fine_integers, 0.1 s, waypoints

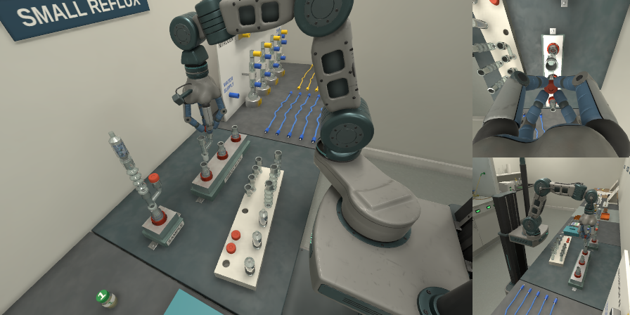R 551 -64 248, 0 0 -100, 71 -70 0, 21, tips 0 -20 156, 20 0 157, 0 19 157, -20 0 157. Base. Camera 193 390 604, 38 -65 -66, -89 -45 -7
55085,-6446,24783,28963,12118,39,2070,0,-2025,15648,1966,0,15704,0,1945,15725,-2002,0,15707,0,0,0

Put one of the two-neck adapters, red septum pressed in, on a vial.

55013,-6325,24794,28902,12285,43,520,0,-558,14934,-290,0,14450,0,-311,14471,253,0,14453,4,0,2
